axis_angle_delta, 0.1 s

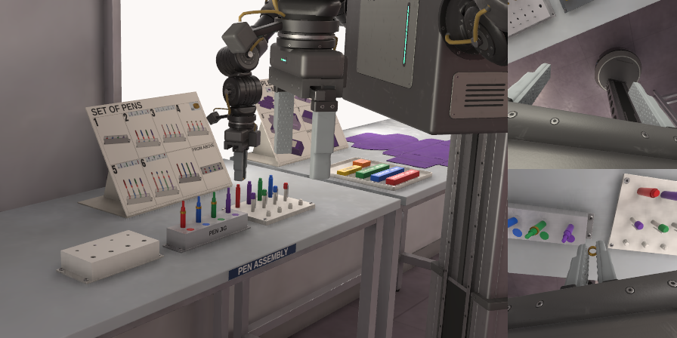R 229 -538 990, 0 0 -100, -59 -81 0, 12. L 434 414 1271, 0 0 -100, 0 -100 0, 110. Base. Camera 730 1197 1465, -29 -93 -25, -96 29 3

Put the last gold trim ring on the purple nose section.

right position: 3.4 1.8 0.2; rotation: -0.60 0.80 -0.02 0.1; gripper: 0.0
left position: 0.0 0.0 0.0
base: 0.0 0.0 0.0
